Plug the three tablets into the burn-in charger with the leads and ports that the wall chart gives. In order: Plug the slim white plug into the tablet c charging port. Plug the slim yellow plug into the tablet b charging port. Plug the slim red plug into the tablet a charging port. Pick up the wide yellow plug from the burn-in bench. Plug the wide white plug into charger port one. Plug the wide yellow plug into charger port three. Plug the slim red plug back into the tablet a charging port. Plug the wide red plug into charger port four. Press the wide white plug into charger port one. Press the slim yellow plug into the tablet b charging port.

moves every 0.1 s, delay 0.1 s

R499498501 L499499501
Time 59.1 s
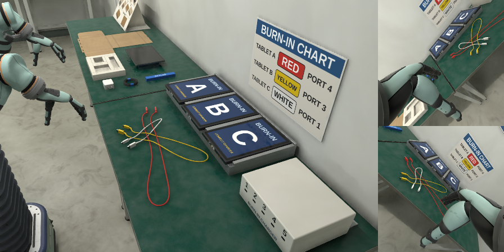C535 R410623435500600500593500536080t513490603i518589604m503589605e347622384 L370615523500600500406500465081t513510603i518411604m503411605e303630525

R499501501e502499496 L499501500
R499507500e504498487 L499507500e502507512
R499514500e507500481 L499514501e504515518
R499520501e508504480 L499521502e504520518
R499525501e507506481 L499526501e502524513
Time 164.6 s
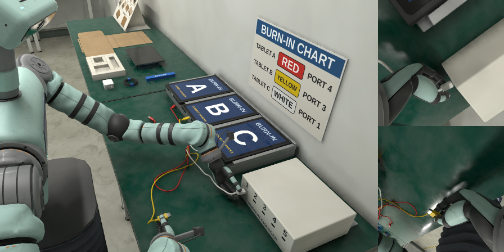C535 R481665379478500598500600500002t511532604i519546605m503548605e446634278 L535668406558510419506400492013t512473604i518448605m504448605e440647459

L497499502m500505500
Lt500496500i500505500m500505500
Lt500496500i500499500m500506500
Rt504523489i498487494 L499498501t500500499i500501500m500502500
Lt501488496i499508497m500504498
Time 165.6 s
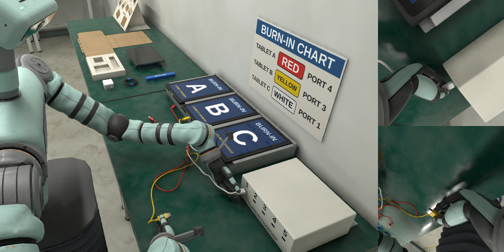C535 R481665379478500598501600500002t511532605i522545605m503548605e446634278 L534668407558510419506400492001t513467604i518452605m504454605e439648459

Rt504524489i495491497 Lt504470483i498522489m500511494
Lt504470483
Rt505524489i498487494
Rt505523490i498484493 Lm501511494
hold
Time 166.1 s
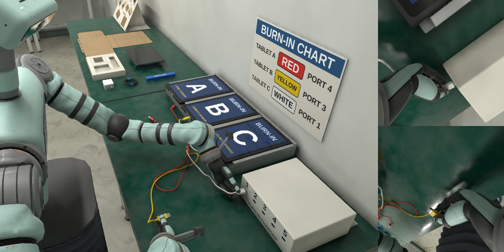C535 R481665379478500598501600500002t512533604i519547606m502548605e446634278 L534669407558510419506400492000t513466604i519452605m503455605e439648459

L501498501
Ri503481491m501493496 L503497501
L505497502
L507497503
Rt501523489i501482492m501495498 L507497503
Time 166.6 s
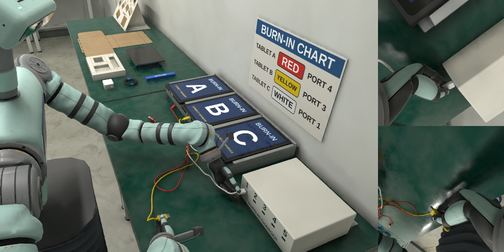C535 R481665379478500598501600500001t514532605i516547606m503545604e446635278 L534668406557510419506401492000t514466604i519452605m506455605e440647459

L508497504
Ri500484492m501494497 L508497505
Ri498485493m500492496
L507497506
hold
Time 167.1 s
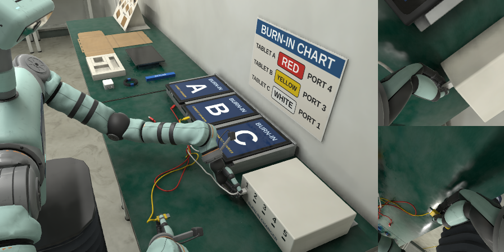C535 R481665378478500598501600500002t513532604i515547605m503547605e446635278 L535668406557510419506401492000t514466604i519452605m506455605e441646458

Ri502482492m501494497
hold
hold
Rt501523489i497487494m501492496
Rt503525488i495486493m502491496
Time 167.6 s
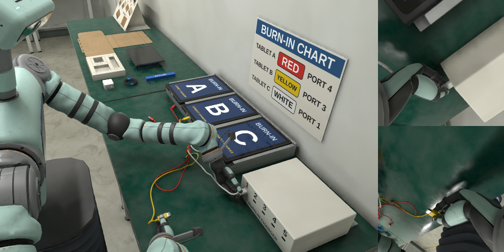C535 R481665378478500598501600500002t512532604i521545605m502548605e446635278 L535668406557510419506401492000t514466603i519452605m506455605e441645458

hold
hold
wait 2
L505498507
L503497506
L502498505
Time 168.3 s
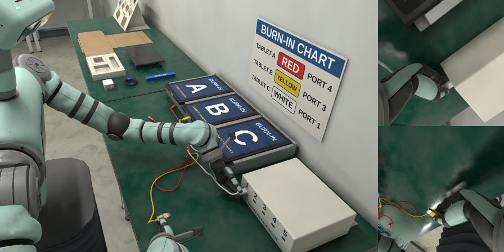C535 R481665378478500598501600500002t512533604i518546605m504548606e446635278 L535668406557510419506401492000t514466604i519452605m506455605e441646458

L500498505
L499497504
L499497503
L499498503
L498498503
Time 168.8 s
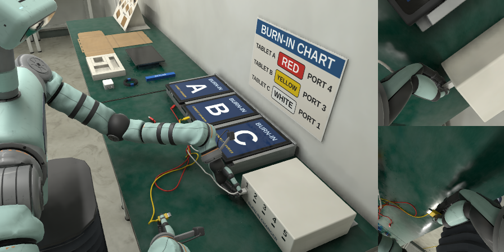C535 R481665379478500598500600500002t512533604i518546605m504548606e446635278 L535668406558510419506401492000t515466604i519452605m506455605e440647459

hold
hold
L499498502
L498498501
L497498501
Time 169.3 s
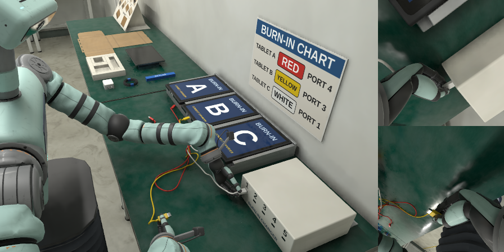C535 R481665379478500598501600500002t512533604i518546605m504548606e446634278 L535668406558510419506400492000t515466604i519452605m506456605e440647459

L497498500
hold
hold
Lt502472485i497520490m498509495
L498498501t500487494i498509495m498502497
L498498502t498504500i500497499m498493500
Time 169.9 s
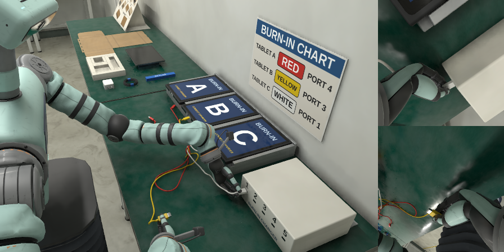C535 R481665379478500598500600500002t512533604i518546605m504548606e446634278 L535668406558510419506400492000t515466604i519452605m505455605e440647459

L497498502t498511501i500493500m499489500
L495498506t498512501i500493501m499489501
L494498510i499494501
L494497511500500500500t499503500i499498500m500498500
L494495512
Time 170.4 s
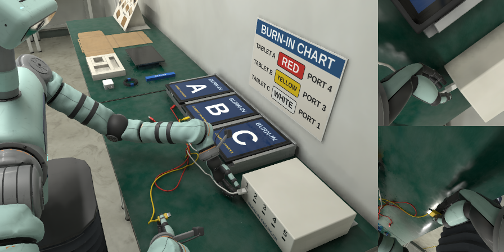C535 R481665379478500598501600500002t512533604i518546605m504548606e446634278 L533668409558510419506401492021t513478604i518444606m503443605e438648460

L494490511t500499500m500501500
L494485510
L493481512502502499500
L491480514503503499500
L488482517503503499500
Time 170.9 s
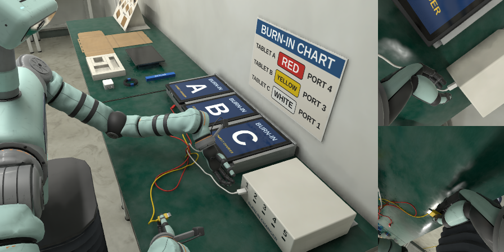C535 R481665379478500598500600500002t512533604i518546605m504548606e446634278 L530662416557512418505401489020t512477604i518444605m504444605e437649466

L485485519503503498500e494498521
L482489520503503498500
L480493521502503499500
L481495520502503499500
L484497517
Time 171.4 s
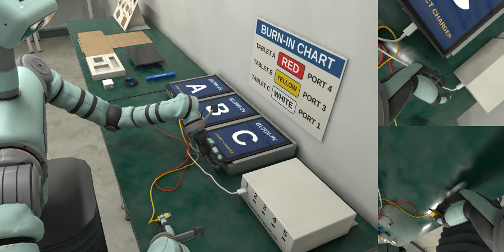C535 R481665379478500598500600500002t512533604i518546605m504548606e446634278 L521656426553515417502401484020t512477604i518444605m504444605e432649477

L490498510501502500500
hold
hold
hold
R506496500499500500500
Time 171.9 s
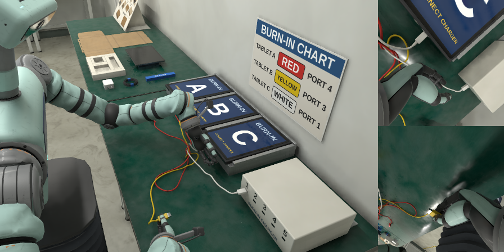C535 R481665379478500598500600500002t512533604i518546605m504548606e446634278 L518656430551516416501402482020t512477604i518444605m504444605e429650481

R513494499
R518494498498500501500
R521494498497499501500
R524494497497499501500
R527495496497500501500t505527486i498482491m500489495
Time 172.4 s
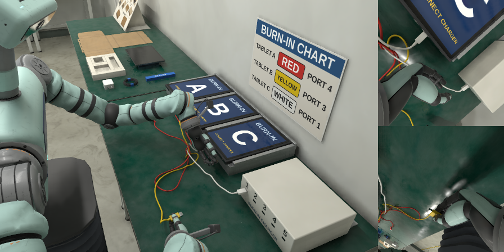C535 R491663378477503597499600496002t512533604i518546605m504548606e452632279 L518656430551516416501402482020t512477604i518444605m504444605e429650481

R529497495497500501500t505530484i498480490m500488494
R530498494496499501500t506533481i498478488m500487493
R530499495496499501500e520500514
R530500496496500501500
R529500497496500501500
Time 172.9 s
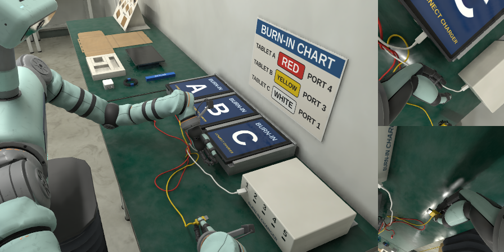C535 R509663374475509596496599489001t512533604i517546605m503548605e465629286 L518656430551516416501402482020t512477604i518444605m504444605e429650481

R527500497496500501500
R524500499496500501500
R522501502496499501500
R519501504497499500500
R516502504497500500500
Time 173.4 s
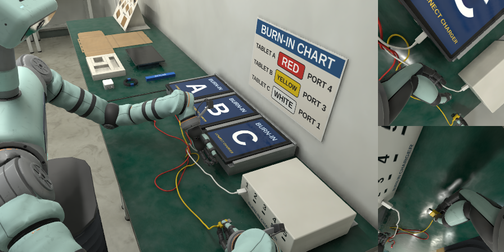C535 R522665374473514595494598484001t512533604i517546605m503548605e474628293 L518656430551516416501402482020t512477604i518444605m504444605e429650481

R512501504
R509501504498500500500
R505500502t505530484i499479490m501489495
Rt504524489i499484493m501491496
hold
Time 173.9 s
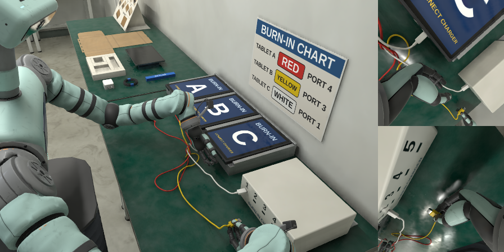C535 R528666375473517595493598480001t512533604i517546605m504548606e479628298 L518656430551516416501402482020t512477604i518444605m504444605e429650481

hold
R498498501
hold
R501499502
R505499503500501501500
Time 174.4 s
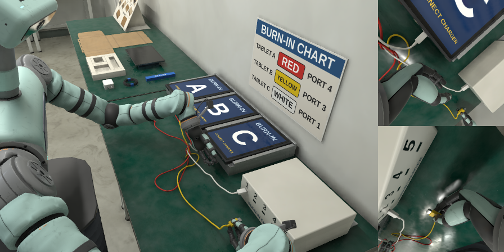C535 R528666375473517595493598480002t512532604i520545605m504548606e479628298 L518656430551516416501402482020t512477604i518444605m504444605e429650481

R509499505
R512499507501501501500
R514499507t505527487i496483492m500489495
R516500507501501501500t506529484i496481490m500488494
R516500508t507532482i496479488m500487493
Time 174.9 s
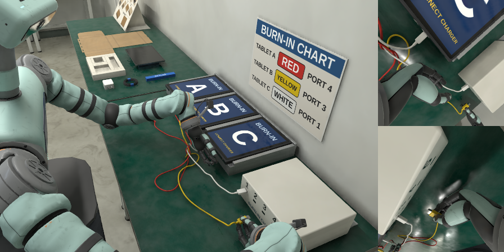C535 R535667378474515595491598482002t512533604i519546606m505548606e483629304 L518656430551516416501402482020t512477604i518444605m504444605e429650481

R515499508501502500500t507533481i497478488
R513498507
R510498505
R506498503
Rt506531483i497480489m498488494
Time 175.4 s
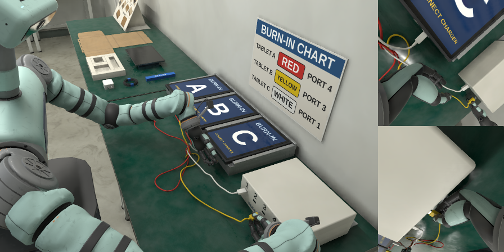C535 R543667381475513596490598484001t512533604i519546605m506548606e488628314 L518656430551516416501402482020t512477604i518444605m504444605e429650481

Rt506525488i498484492m498491495
hold
hold
Rm501492497
hold
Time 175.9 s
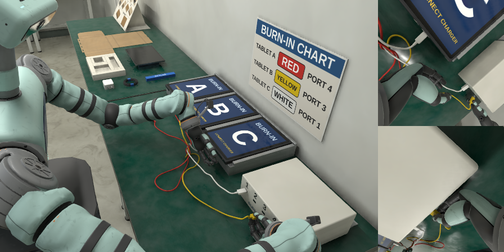C535 R543667381475514596490598483001t514533604i515547606m503546604e488628314 L518656430551516416501402482020t512477604i518444605m504444605e429650481

Rt502524488i502481491m501495498
hold
Rt500522490i502483493m500497498
Rt499518493i501486495m500498499
Rt499515494i500488495
